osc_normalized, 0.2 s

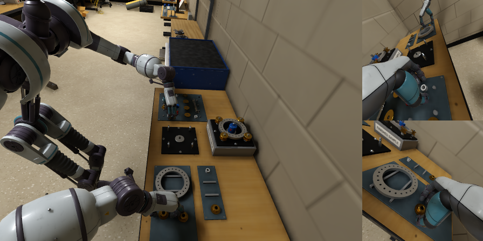R 554 -433 830, -1 0 -100, 99 12 -1, 46, tips 21 25 153, 34 91 154, 9 91 154. L 574 165 826, 0 -1 -100, -38 92 -1, 38, tips 21 -29 153, 34 -88 154, 9 -88 154. Base. Camera 548 -707 1554, 9 74 -66, 100 -5 8

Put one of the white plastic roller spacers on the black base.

[0.000, 0.000, 0.000, 0.000, 0.000, 0.000, 0.23, 0.000, 0.000, 0.000, 0.000, 0.000, 0.000, 0.000, 0.000, 0.000, 0.000, 0.000, 0.000, 0.000, 0.000, 0.000, 0.41, 0.001, -0.017, 0.000, 0.000, 0.016, 0.000, 0.000, 0.016, 0.000, 0.000, 0.000, 0.000]
